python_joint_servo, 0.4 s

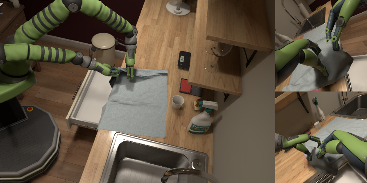R joints -72 91 4 42 -80 20 152, 337 692 1009, -14 83 -55, 99 11 -9, 0, tips 15 38 145, 22 48 146, 7 47 145. L joints 56 27 -18 86 46 61 -121, 359 764 964, 0 0 -100, -92 39 0, 60, tips 15 -3 145, 23 -78 144, 6 -78 144. Torso joints 524. Camera 1200 160 2098, -48 40 -79, 54 84 10
right.servo_j([-1.255, 1.585, 0.062, 0.738, -1.392, 0.354, 2.650])
right.gripper.move(0.000)
right.move_thumb(0.015, 0.038, 0.145)
right.move_index(0.022, 0.048, 0.146)
right.move_middle(0.007, 0.047, 0.145)
left.servo_j([0.984, 0.479, -0.312, 1.497, 0.795, 1.067, -2.116])
left.gripper.move(0.060)
left.move_thumb(0.015, -0.003, 0.145)
left.move_index(0.023, -0.078, 0.144)
left.move_middle(0.006, -0.078, 0.144)
torso.move(0.524)

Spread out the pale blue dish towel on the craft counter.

right.move_thumb(0.017, 0.068, 0.139)
right.move_index(0.018, 0.025, 0.134)
right.move_middle(0.006, 0.035, 0.138)
left.gripper.move(0.047)
left.move_thumb(0.015, -0.011, 0.146)
left.move_index(0.023, -0.071, 0.144)
left.move_middle(0.006, -0.071, 0.144)
